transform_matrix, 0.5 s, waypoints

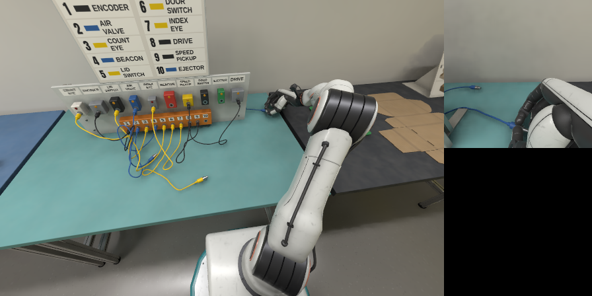R 743 -200 862, 14 62 -78, 98 -17 4, 0, tips 24 53 154, 26 76 155, 10 63 93, -15 60 83, -31 58 76. Base. Head -8 49. Camera 19 144 1411, 65 -9 -75, -14 -99 0
matrix: 0.106 0.985 0.139 0.743 0.770 -0.169 0.616 -0.200 0.630 0.042 -0.776 0.862; gripper: 0.000; thumb: 0.024 0.053 0.154; index: 0.026 0.076 0.155; middle: 0.010 0.063 0.093; ring: -0.015 0.060 0.083; little: -0.031 0.058 0.076
base: 0.000 0.000 0.000
head: -0.135 0.849

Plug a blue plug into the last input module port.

matrix: 0.114 0.984 0.140 0.734 0.767 -0.177 0.616 -0.201 0.631 0.037 -0.775 0.860; thumb: 0.025 0.056 0.152; index: 0.027 0.073 0.154; middle: 0.009 0.064 0.091; ring: -0.015 0.061 0.081; little: -0.031 0.059 0.073
head: -0.133 0.849
